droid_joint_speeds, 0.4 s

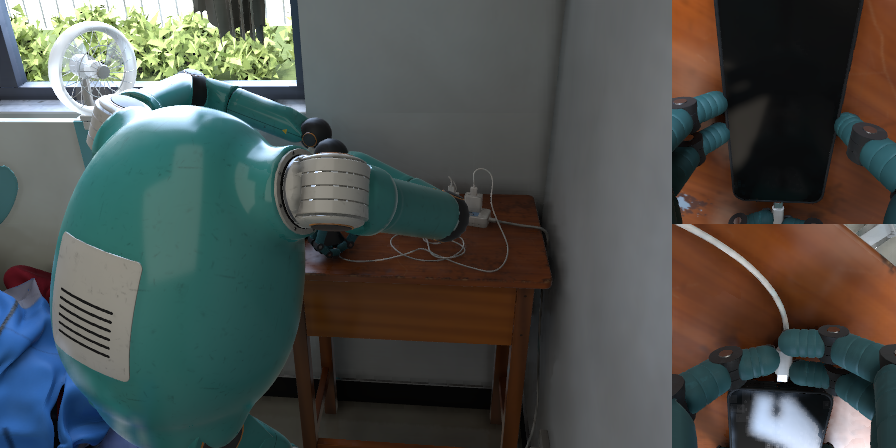R joints 77 26 -62 101 -119 100 111, 400 14 751, -2 -1 -100, -89 45 1, 2, tips 0 -11 130, 12 5 129, -12 10 132. L joints 95 50 -85 103 -100 75 41, 461 101 761, -1 0 -100, 82 -57 -1, 70, tips 0 42 145, 12 -44 146, -12 -44 146. Torso joints 420. Base. Camera -654 -791 1585, 69 53 -50, 58 -81 -5

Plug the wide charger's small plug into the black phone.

[-0.02, 0.02, 0.02, 0.02, 0.00, -0.06, -0.05, 1.00, 0.000, 0.000, 0.000, 0.000, 0.000, 0.000, 0.000, 0.000, 0.000, 0.00, 0.00, 0.00, 0.00, 0.00, 0.00, 0.00, 0.56, 0.000, 0.000, 0.000, 0.000, 0.000, 0.000, 0.000, 0.000, 0.000, 0.000, 0.000, 0.000, 0.000]
